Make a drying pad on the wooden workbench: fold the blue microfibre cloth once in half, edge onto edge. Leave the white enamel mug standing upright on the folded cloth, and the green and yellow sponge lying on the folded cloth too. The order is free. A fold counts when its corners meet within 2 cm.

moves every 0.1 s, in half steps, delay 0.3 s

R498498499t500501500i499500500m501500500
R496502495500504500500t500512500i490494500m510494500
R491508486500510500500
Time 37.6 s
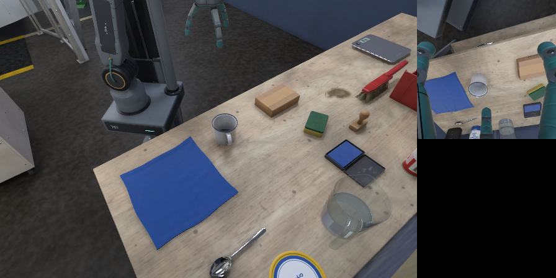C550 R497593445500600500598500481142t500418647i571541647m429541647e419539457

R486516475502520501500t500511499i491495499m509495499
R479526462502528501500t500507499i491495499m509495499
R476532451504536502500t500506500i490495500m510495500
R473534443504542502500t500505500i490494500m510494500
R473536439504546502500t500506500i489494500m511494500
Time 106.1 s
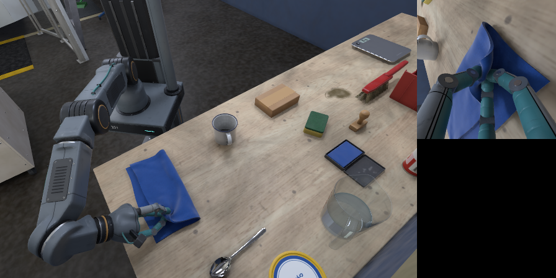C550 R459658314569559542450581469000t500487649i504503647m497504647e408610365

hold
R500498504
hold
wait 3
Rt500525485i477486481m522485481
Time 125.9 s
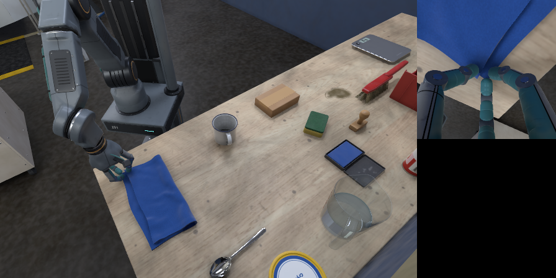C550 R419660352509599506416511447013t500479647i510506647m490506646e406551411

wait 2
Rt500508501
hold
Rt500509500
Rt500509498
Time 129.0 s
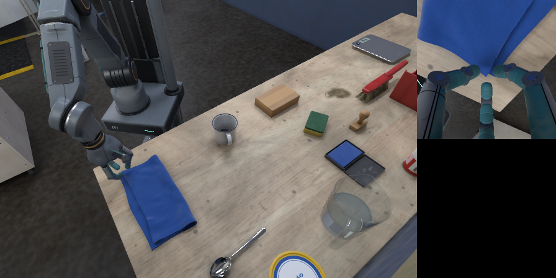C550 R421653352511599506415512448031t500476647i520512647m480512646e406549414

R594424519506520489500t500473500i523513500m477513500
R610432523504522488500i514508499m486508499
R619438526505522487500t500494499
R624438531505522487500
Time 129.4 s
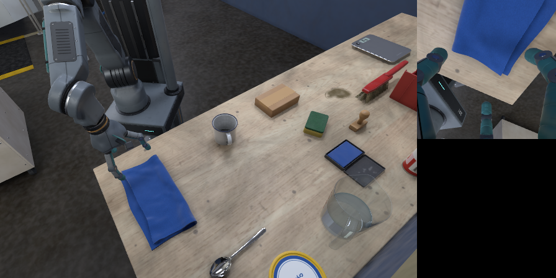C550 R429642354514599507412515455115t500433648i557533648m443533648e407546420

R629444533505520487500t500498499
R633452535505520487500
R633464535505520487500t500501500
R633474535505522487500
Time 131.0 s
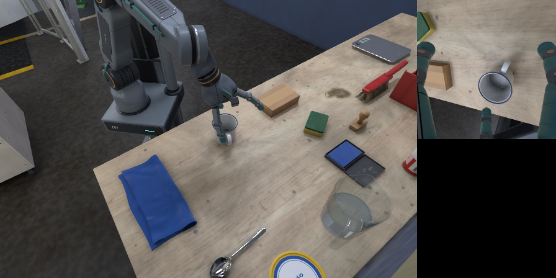C550 R514625376542591499409542500142t500418647i571541647m429541647e431548429

R630508536500518487500
R628512540498516490500
R626520540497514492500
R624528539497512492500
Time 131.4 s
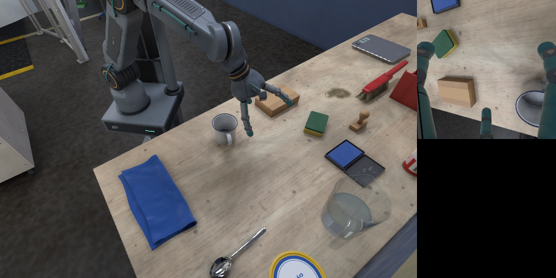C550 R536626381547588495413548509142t500418647i571541647m429541647e442552429

R624536539497512492500
R626542540497512492500
R626546540497512492500
R623548541499512493500
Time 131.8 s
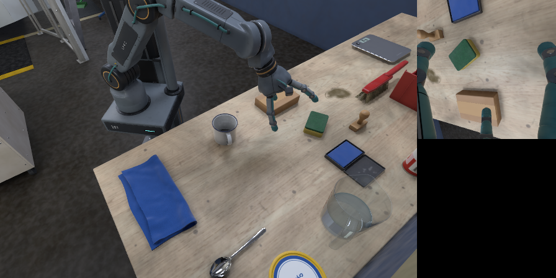C550 R554629387550586491415551515142t500418647i571541647m429541647e455560429

R613548538499510493500
R601546536498510495500
R580540528498508495500
R560532522498506495500
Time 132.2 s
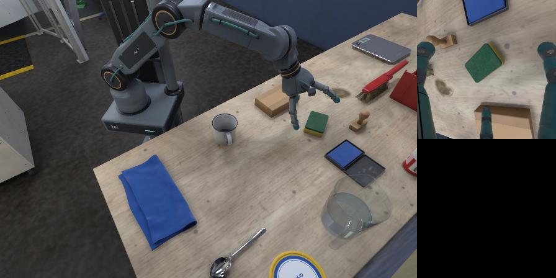C550 R574636393552584487418554520142t500418647i571541647m429541647e469572431

R536520512
hold
hold
hold
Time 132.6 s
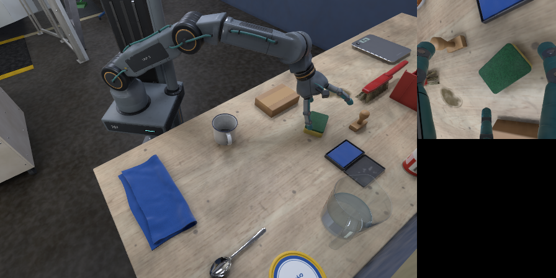C550 R589643398553583484420556524142t500418647i571541647m429541647e481586433

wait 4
R497496496
hold
hold
hold
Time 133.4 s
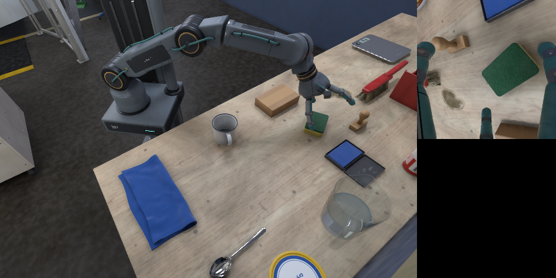C550 R592644399554582483421557524142t500418647i571541647m429541647e482589433

R497498501
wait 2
R501506498
R502516496
R506530497
R509540496
R509548496
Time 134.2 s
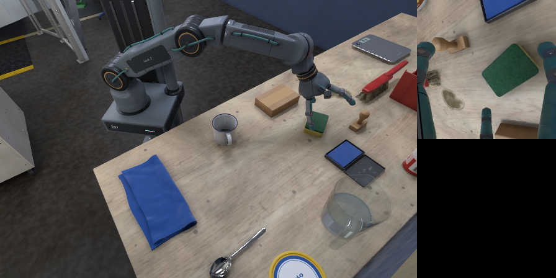C550 R592644399554582483421557524142t500418647i571541647m429541647e482589433

R509550496
R507544495
R505532496
R502520496
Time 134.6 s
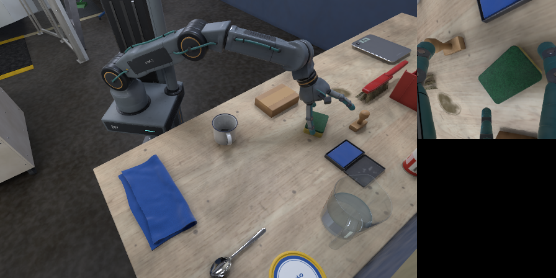C550 R593649398554582483421557524142t500418647i571541647m429541647e484593432

hold
hold
hold
Rt500505500i496498500m504498500
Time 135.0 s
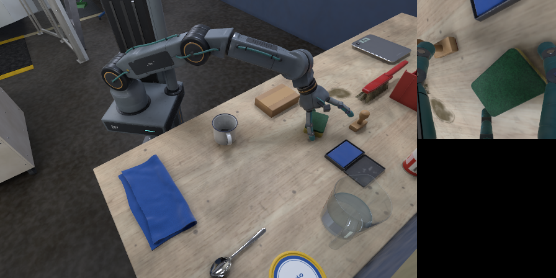C550 R594657397554583483421557524142t500418647i571541647m429541647e486597432

hold
Rt500505500i496498500m505498500
Rt500504500i496498500m504498500
Ri496498500m504498500
Rt500503500i496498500m504498500
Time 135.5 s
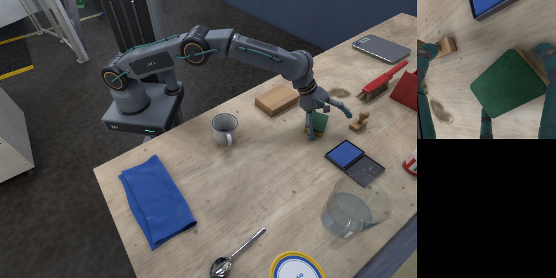C550 R594657397554583483421556524138t500424647i567538647m433538647e486597432

Rt500502500i496498500m504498500
Rt500503500i496498500m504498500
Ri496498500m504498500
Rt500503500i496498500m504498500
Rt500503500i496498500m504498500
Rt500503500i496498500m504498500
Rt500503500i496498500m504498500
Rt500503500i496498500m504498500
Rt500503500i496498500m504498500
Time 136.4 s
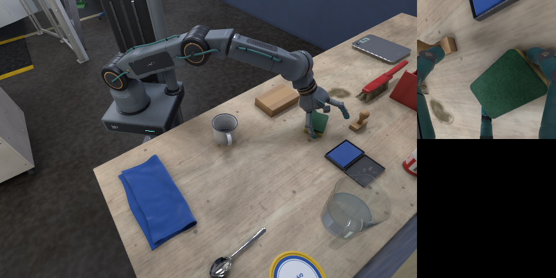C550 R595657397554582483421557524120t500430647i559534647m442534647e486597432

Rt500504500i496498500m504497500
Rt500504500i496498500m505497500
Rt500504500i495498500
Rt500503500i495498500m505498500
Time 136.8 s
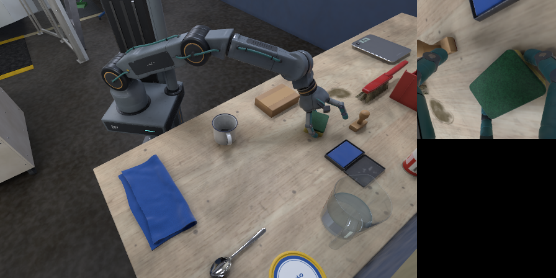C550 R595657397554582483421557524112t500435647i555532647m446531647e486597432

Rt500503500i495498500m505498500
Rt500503499i500501500m505498500
Rt500498499i500501500m506498500
Rt500497500m506498500
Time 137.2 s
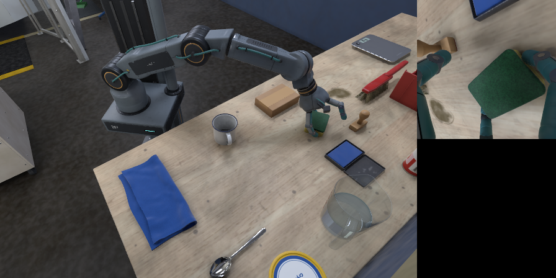C550 R595657397554582483421557524105t500439647i553530646m448529646e486597432

Rm506498500
Rm505498500
Rm505498500
Rm505498501
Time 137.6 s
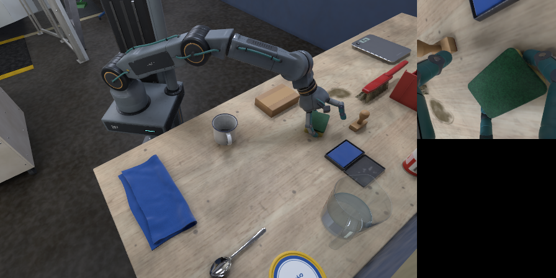C550 R595657397554582483421557524103t500439646i554531646m451528646e486597432

Ri498500501m505498501
hold
Ri498500501m505498500
Rt500505500i494497501m504499500
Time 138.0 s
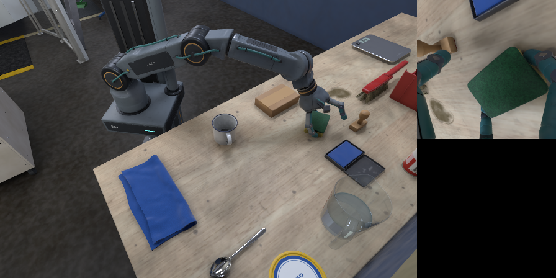C550 R595657397554582483421557524103t500438647i555531646m453526646e486597432

Rt500509500i489494501m508496499
Rt500506500i495498500m505498500
Rt500504500i496499500
Ri496499500m505499500
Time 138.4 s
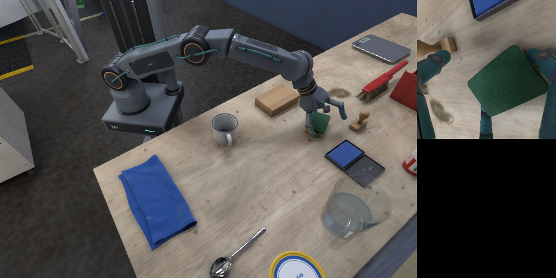C550 R595657397554582483421557524102t500439647i556532647m455525647e486597432

Rt500502500
Rt500502500
Rt500503500i495499500
Rt500503500m505499500
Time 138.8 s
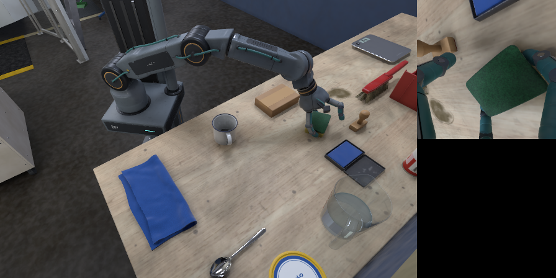C550 R595657397554582483421557524094t500445647i554530647m456524647e486597432

Rt500504500i495499500
Rt500504500i499501500
Rt500504500m505499500
Rt500505500m501501500
Rt500505500i499501500
Rt500505500
Rt500505500m501501500
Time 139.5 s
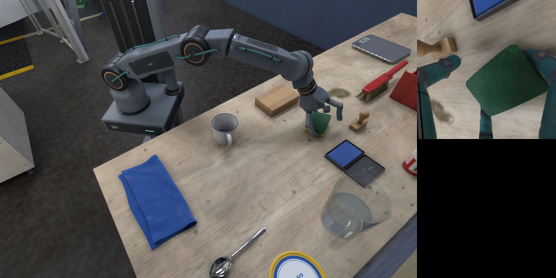C550 R595657397554582483421557524089t500453647i555530646m458523647e486597432

Rt500505500m501501500
Rt500505500m501501500
Rt500505500m501501500
Rt500505500m501501500
Rt500505500m501501500
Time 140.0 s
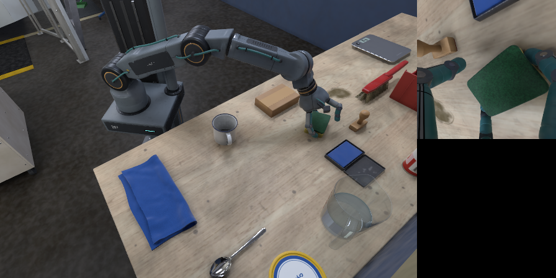C550 R595657397554582483421557524087t500461647i556531646m454525647e486597432

Rt500505500m501501500
Rt500505500m501501500
Rt500505500m500501500
Rt500505500
Rt500505500m500501500
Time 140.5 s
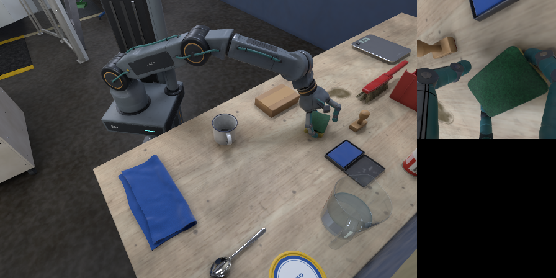C550 R595657397554582483421557524084t500468647i556531646m453526647e486597432

Rt500505500
Rt500505500m500501500
Rt500505500
Rt500505500
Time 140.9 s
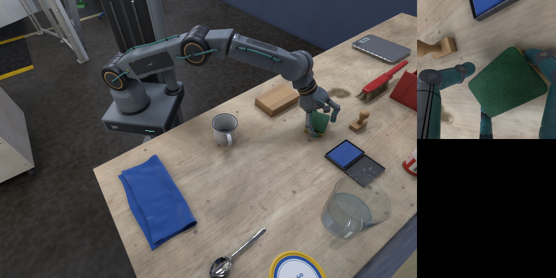C550 R595657397554582483421557524081t500474647i556531646m451527647e486597432

Rt500505500m500501500
Rt500505500
Rt500505500
Rt500505500
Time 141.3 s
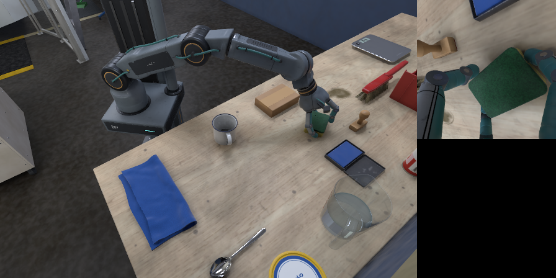C550 R595657397554582483421557524078t500480647i556531646m450528647e486597432

Rt500505500m501501500
Rt500506500
Rt500506500
Rt500506499m501500500
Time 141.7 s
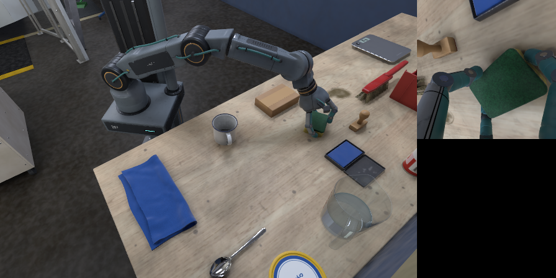C550 R595657397554582483421557524075t500486647i556532646m448529647e486597432

Rt500507499
Rt500507499
Rt500506499m500499500
Rt500505499m501499500
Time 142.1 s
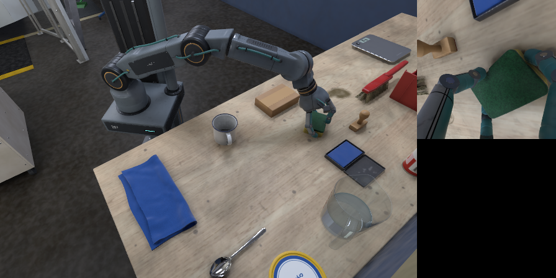C550 R595657397554582483421557524072t500491647i556532646m448530646e486597432

Rt500506497i491495501m508495501
Rt500509494i485492501m514492500
R497492501t500511493i481489500m518490499
R496478500t500510494m516491499
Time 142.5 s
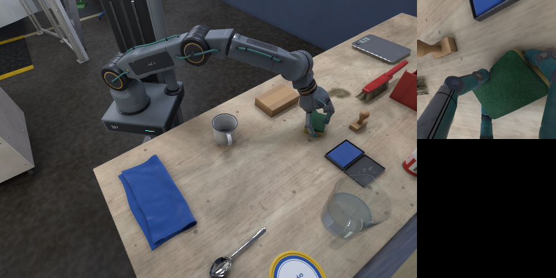C550 R595657397554582483421557524070t500496647i555532646m447530646e486597432

R494460499t500509496i486492499m513492499
R492442498t500508497i487493499m512493499
R487432495i487494498m512493498
R475432492500494500500i487494498m512494498
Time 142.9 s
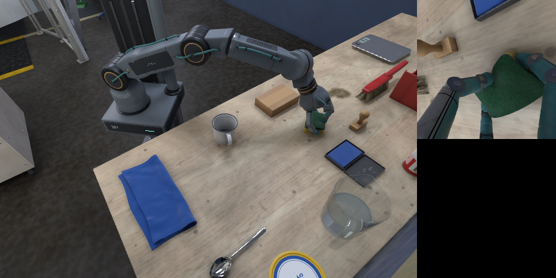C550 R594656397554582483421557524053t500503643i545525647m457524647e486597432

R457436487500490500500i487494498m513493498
R435442478500486500500
R416448470500486500500m512494498
R398448458500486500500i489495498
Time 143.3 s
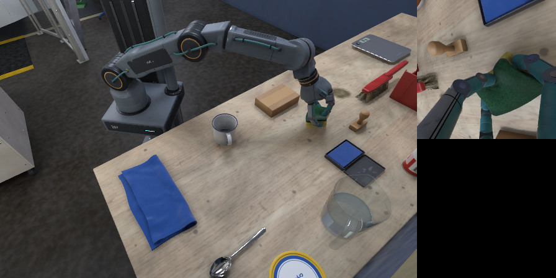C550 R592646396554582484421557523049t500506643i541522646m461522646e484593432

R387452453500486500500i489495498
R385462449502486501500
R387474448502484501500m511495498
R395482446501482503500
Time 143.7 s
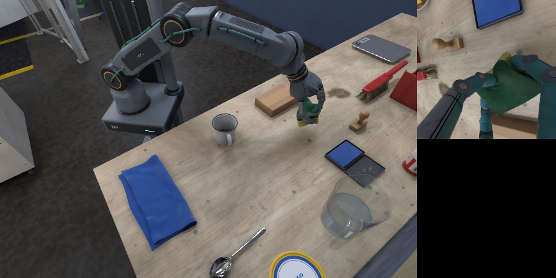C550 R579638391556582488420557516046t500506643i540521646m463520646e474578430

R402486447499480502500
R405488448500478500500
R405492448500476500500
R404492446500474500500
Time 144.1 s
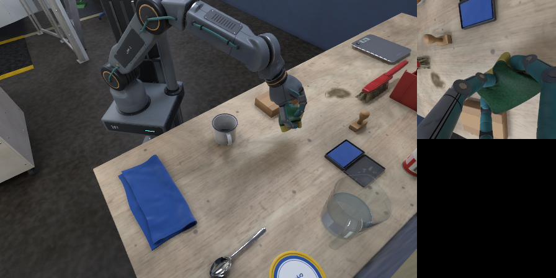C550 R562633383556582493418557509046t500507643i539521646m463520646e461566426

R405492444500474500500
R405490444500476500500
R405492444502476501500
R403492443502476501500
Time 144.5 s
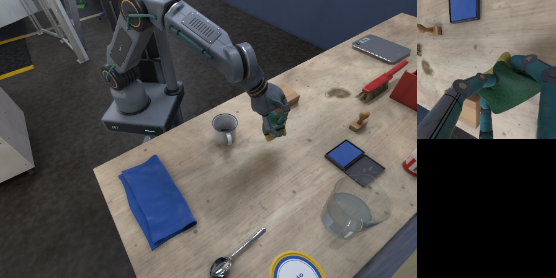C550 R549632376557582500418557500046t500507643i539521646m463520646e452561421

R403494443500474500500
R404496441500474500500
R406496442499474502500
R406498442499476502500
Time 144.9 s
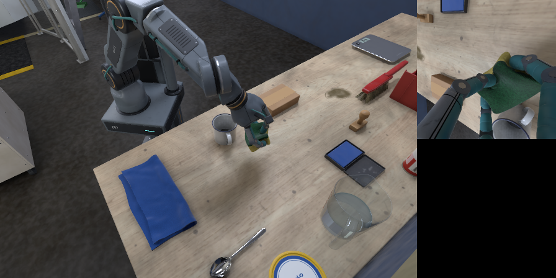C550 R532631366556582509419557488046t500507643i539521646m463520646e444560416

R405500444500476500500
R402502445500476500500
R403504443502476501500
R405508444502476501500
